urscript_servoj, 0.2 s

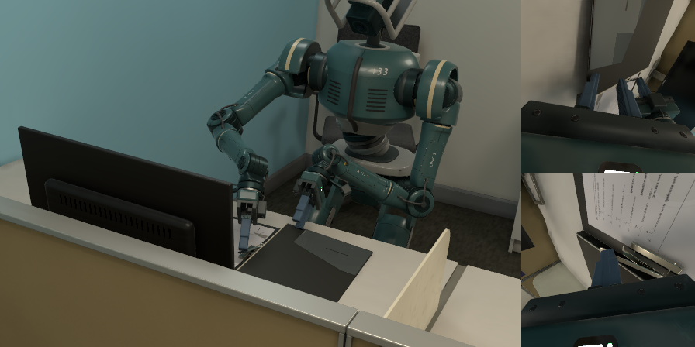R joints 60 20 -68 72 -143 49 122, 665 -49 785, 66 28 -69, -64 -27 -72, 0. L joints 15 1 -51 110 -29 -86 -41, 461 2 784, 79 4 -61, 61 4 79, 29. Torso joints 305. Camera 2039 659 1566, -84 -41 -36, -46 88 7
servoj([1.0434, 0.3417, -1.1953, 1.2599, -2.4917, 0.8620, 2.1360]) # right
rq_move(255) # right
servoj([0.2597, 0.0171, -0.8854, 1.9283, -0.5080, -1.5038, -0.7091]) # left
rq_move(187) # left
set_torso([0.305])

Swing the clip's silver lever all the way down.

servoj([1.0266, 0.3182, -1.2019, 1.2025, -2.5020, 0.8263, 2.1193]) # right
servoj([0.2579, 0.0187, -0.8842, 1.9144, -0.4979, -1.5006, -0.7092]) # left
rq_move(184) # left
